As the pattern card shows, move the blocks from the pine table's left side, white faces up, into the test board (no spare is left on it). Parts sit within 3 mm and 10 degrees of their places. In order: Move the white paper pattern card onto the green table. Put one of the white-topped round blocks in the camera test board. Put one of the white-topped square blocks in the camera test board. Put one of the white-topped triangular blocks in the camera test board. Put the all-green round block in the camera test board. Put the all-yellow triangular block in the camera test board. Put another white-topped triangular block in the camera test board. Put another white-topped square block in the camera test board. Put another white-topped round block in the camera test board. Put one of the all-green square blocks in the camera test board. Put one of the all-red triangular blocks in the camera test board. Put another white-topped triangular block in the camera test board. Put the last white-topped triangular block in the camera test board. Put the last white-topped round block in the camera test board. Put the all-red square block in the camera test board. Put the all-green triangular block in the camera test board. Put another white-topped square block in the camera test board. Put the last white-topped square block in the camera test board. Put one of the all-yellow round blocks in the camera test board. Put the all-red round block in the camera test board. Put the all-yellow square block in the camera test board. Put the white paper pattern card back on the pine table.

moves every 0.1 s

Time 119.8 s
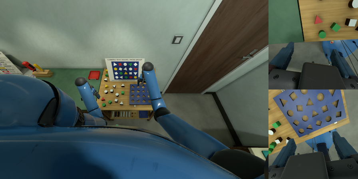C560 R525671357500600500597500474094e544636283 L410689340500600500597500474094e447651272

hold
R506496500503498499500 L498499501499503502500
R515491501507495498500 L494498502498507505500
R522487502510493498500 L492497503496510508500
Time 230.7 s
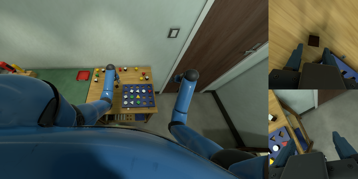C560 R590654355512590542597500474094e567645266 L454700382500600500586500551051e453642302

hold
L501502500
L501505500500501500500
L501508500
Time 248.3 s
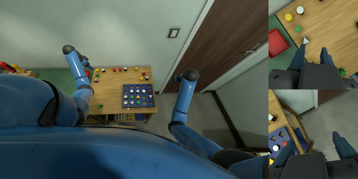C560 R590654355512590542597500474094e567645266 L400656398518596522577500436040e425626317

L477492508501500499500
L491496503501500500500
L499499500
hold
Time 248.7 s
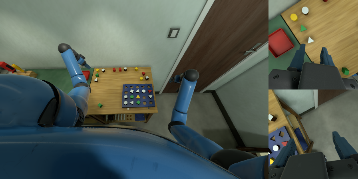C560 R590654356512590542597500474094e567645266 L396655399519596523577500436040e421622319

hold
R500501500 L500502500
R500506500e500506500 L500506500e500506500
R500512500e500513500 L500512500e500513500
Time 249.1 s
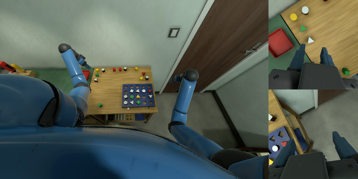C560 R590655356512590542597500474094e567644266 L396655400519596523577500436040e421622319

R500518500e500518500 L500518500e500518500
R500523500e499520498 L500523500e500520499
R500524499e499521497 L500524500e500521499
R500521500e500520499 L500521500e500520500
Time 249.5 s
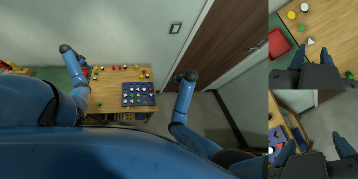C560 R590656355512590542597500474094e566644265 L396656400519596523577500436040e421622319

R500519500e500520500 L500519499e500520500
R500519500e500520500 L500519499e500520500
R500519499e500520500 L500519500e500520500
R500519500e500520500 L500519500e500520500
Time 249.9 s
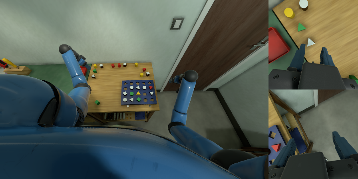C560 R590656356512590542597500474094e566646265 L396656400519596523577500436040e421623319

R500519500e500520500 L500519500e500520500
R500520500e500520500 L500520500e500520500
R500520499e500520500 L500520500e500520500
R500519499e500520500 L500519499e500520500
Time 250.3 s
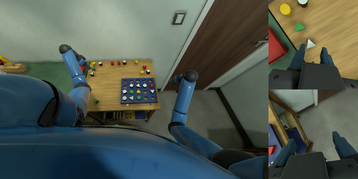C560 R590656355512590542597500474094e566646265 L396657400519596523577500436040e421623319

R500518500e500520501 L500518499e500520500
R500518500e500520501 L500518500e500520501
R500514500e501519503 L500514500e499518502
R500507500e501512503 L500507500e499512501
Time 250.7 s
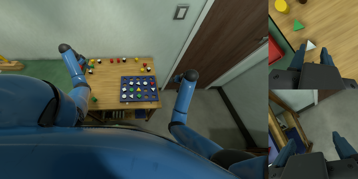C560 R590654355512590542597500474094e567644266 L396655399519596523577500436040e421622319

L500502500
hold
hold
hold
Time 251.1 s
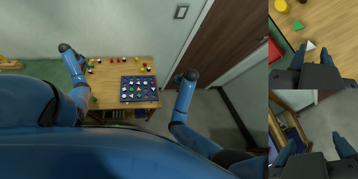C560 R590654356512590542597500474094e567645267 L396654400519596523577500436040e421622319

hold
L500515500500500500508
L500527501
L500520500
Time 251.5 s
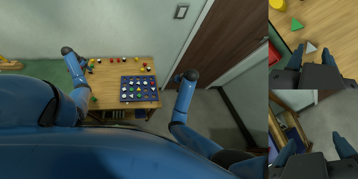C560 R590654356512590542597500474094e567645266 L396662400519596523577500436048e422624318

L500506500
hold
hold
hold
hold
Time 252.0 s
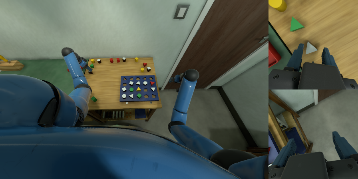C560 R590654356512590542597500474094e567645266 L396662400519596523577500436048e422624318

L500513500
L500524500
L500521500
L500512500
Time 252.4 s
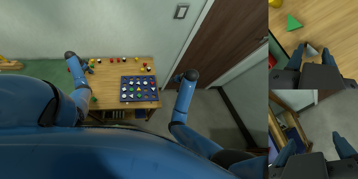C560 R590654355512590542597500474094e567645266 L396670400519596523577500436048e423625317

L500506499
hold
L500500500
L500499500500500500460
L500499500500500500460
L500500500500500500460
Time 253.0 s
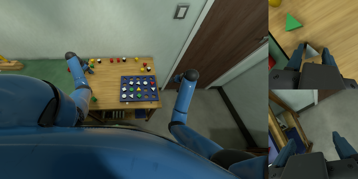C560 R590654356512590542597500474094e567645266 L396671400519596523577500436048e423625317

hold
hold
L500499500500500500464
L501497500
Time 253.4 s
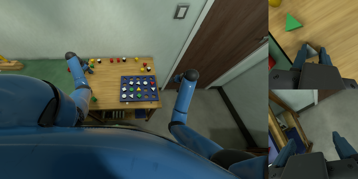C560 R590654356512590542597500474094e567645266 L396671400519596523577500436033e423625317

L505484498500499500500
L512470497500498500500
L525467494500496500500
L538473490500493499500
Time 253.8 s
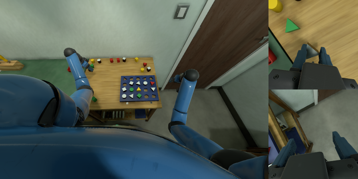C560 R590654356512590542597500474094e567645266 L402661399518596524579501439033e426627316

L546484487500492499500
L550493487499492500500
R500500500 L551499487499491500500
L552500487500491499500
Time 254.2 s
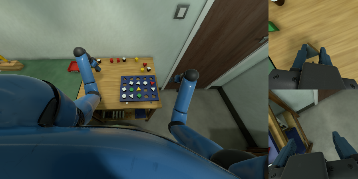C560 R590654356512590542597500474094e567645266 L423656393514596526587501450033e437636310

L552500486500491499500
L551500486500491499500
L550500487500491500500
L550500487499491500500
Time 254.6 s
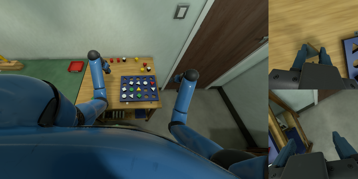C560 R590654356512590542597500474094e567645266 L446656387510595528593501463033e448642302

L550500487499491499500
L550500486500491499500
L551500486500491500500
L549502487500491500500
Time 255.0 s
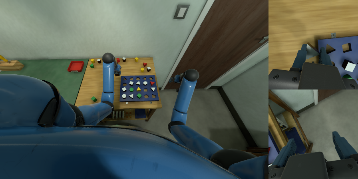C560 R590654356512590542597500474094e567645266 L469656381506596529597500477033e458644297

L540506490500493499500
L528510492500495499500
L514507496
L504502499
